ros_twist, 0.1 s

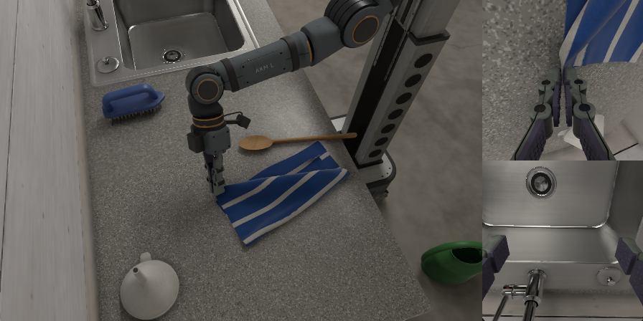R 641 -217 160, 0 0 -100, 0 100 0, 106. L 632 408 38, 7 49 -87, -41 81 42, 2. Camera 691 818 765, -15 -53 -84, -96 28 0

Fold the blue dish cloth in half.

right_twist: {linear: {x: 0.000, y: 0.000, z: 0.000}, angular: {x: 0.00, y: 0.00, z: 0.00}}
right_gripper: {position: 0.106}
left_twist: {linear: {x: -0.011, y: 0.037, z: 0.010}, angular: {x: -0.19, y: 0.03, z: 0.00}}
left_gripper: {position: 0.005}
